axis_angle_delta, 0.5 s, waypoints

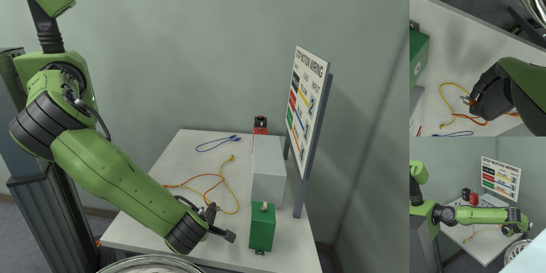R 418 -448 936, 65 76 -10, -25 9 -96, 7, tips 15 36 124, 23 58 125, 6 58 126, -10 43 56. Base. Camera 247 -891 1406, 30 84 -45, 94 -34 -2

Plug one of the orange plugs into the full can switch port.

position: 1.4 -3.3 -1.3; rotation: -0.83 -0.51 0.21 18.2; gripper: 0.0; thumb: 0.2 2.1 -0.8; index: -0.1 -0.7 -0.2; middle: -0.1 -1.1 -0.6; ring: 0.0 0.0 0.0
base: 0.0 0.0 0.0
